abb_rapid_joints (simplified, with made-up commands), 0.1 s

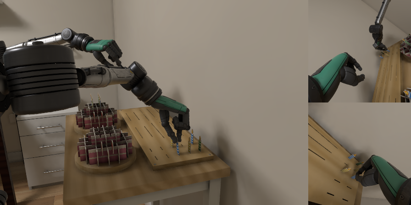R joints 109 15 -104 76 55 -73 69, 667 -40 47, 7 -22 -97, 100 -4 8, 0, tips 15 39 124, 17 51 125, 7 43 69, -10 40 61, -21 40 55. L joints 102 88 -78 116 117 -32 -43, 552 255 217, 57 -21 -80, -44 74 -51, 4, tips 15 -33 124, 16 -61 126, 6 -44 74, -10 -40 66, -21 -39 59. Torso joints 180. Base. Camera 399 -671 355, 29 92 -28, 95 -30 -1
T_ROB_R: MoveAbsJ [108.5,15.5,-103.7,76.3,55.0,-73.4,68.6], v10, fine, tool0;
T_ROB_R: g_MoveTo 0.0;
T_ROB_R: Set_thumb [14.8,39.2,124.1];
T_ROB_R: Set_index [16.7,50.8,125.4];
T_ROB_R: Set_middle [6.5,43.5,69.2];
T_ROB_R: Set_ring [-9.8,40.3,61.4];
T_ROB_R: Set_little [-20.9,39.8,55.4];
T_ROB_L: MoveAbsJ [101.8,87.8,-78.4,116.0,116.8,-31.7,-42.6], v10, fine, tool0;
T_ROB_L: g_MoveTo 4.4;
T_ROB_L: Set_thumb [15.0,-33.0,124.4];
T_ROB_L: Set_index [15.6,-61.0,125.5];
T_ROB_L: Set_middle [6.1,-43.9,73.9];
T_ROB_L: Set_ring [-10.0,-40.0,66.3];
T_ROB_L: Set_little [-21.1,-38.9,59.2];
Set_torso [180.3];
Set_base [0.0,0.0,0.0];

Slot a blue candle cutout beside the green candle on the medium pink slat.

T_ROB_R: MoveAbsJ [108.8,15.3,-103.4,76.1,55.3,-73.7,68.3], v30, fine, tool0;
T_ROB_R: Set_thumb [15.9,51.2,119.9];
T_ROB_R: Set_index [18.6,38.8,121.0];
T_ROB_R: Set_middle [6.5,43.5,66.2];
T_ROB_R: Set_ring [-9.8,40.3,58.4];
T_ROB_R: Set_little [-20.9,39.8,53.4];
T_ROB_L: g_MoveTo 4.6;
T_ROB_L: Set_thumb [15.1,-32.7,124.4];
T_ROB_L: Set_index [15.5,-61.0,125.5];
T_ROB_L: Set_middle [5.9,-43.8,73.7];
T_ROB_L: Set_little [-20.9,-38.9,59.3];
Set_base [0.0,-0.2,0.0];
